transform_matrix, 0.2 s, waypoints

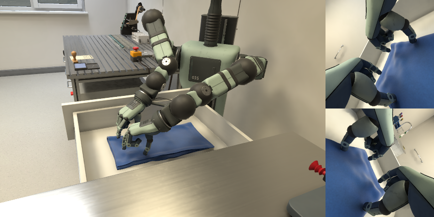R 611 -140 799, 17 -17 -97, 92 -33 21, 35, tips 13 6 104, 13 72 105, 5 36 62, -8 34 55. L 674 -73 799, 17 -18 -97, -32 92 -22, 35, tips 13 -7 105, 13 -71 105, 5 -37 62, -8 -33 56. Camera 1155 200 1221, -83 -32 -45, -38 92 4
right matrix: 0.354 0.920 0.166 0.611 0.930 -0.327 -0.169 -0.140 -0.101 0.214 -0.972 0.799; gripper: 0.035; thumb: 0.013 0.006 0.104; index: 0.013 0.072 0.105; middle: 0.005 0.036 0.062; ring: -0.008 0.034 0.055
left matrix: -0.932 -0.324 0.165 0.674 -0.351 0.920 -0.176 -0.073 -0.095 -0.222 -0.970 0.799; gripper: 0.035; thumb: 0.013 -0.007 0.105; index: 0.013 -0.071 0.105; middle: 0.005 -0.037 0.062; ring: -0.008 -0.033 0.056

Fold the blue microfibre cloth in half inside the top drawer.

right matrix: 0.354 0.921 0.166 0.611 0.930 -0.327 -0.169 -0.140 -0.101 0.214 -0.972 0.799; gripper: 0.033; thumb: 0.013 0.008 0.105; index: 0.013 0.070 0.105; middle: 0.005 0.036 0.063; ring: -0.008 0.033 0.056
left matrix: -0.932 -0.324 0.165 0.673 -0.351 0.920 -0.175 -0.072 -0.095 -0.221 -0.971 0.799; gripper: 0.034; thumb: 0.013 -0.008 0.105; index: 0.013 -0.071 0.106
